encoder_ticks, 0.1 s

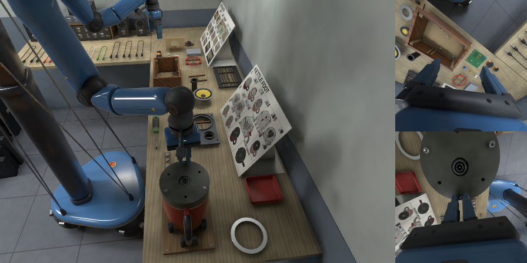R joints 49 16 94 0 -109 -129, 372 -555 241, 0 0 -100, -98 18 0, 13. L joints 12 18 97 0 -114 -3, 520 309 270, 0 0 -100, -16 99 0, 94. Torso joints 827. Base. Camera 229 -1019 841, 27 66 -70, 93 -38 0
2609,2229,3116,2049,802,581,13,2184,2250,3147,2048,747,2016,94,827,0,0,2048

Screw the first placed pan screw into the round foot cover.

2611,2226,3108,2049,813,580,13,2184,2250,3147,2048,747,2016,94,827,0,0,2048
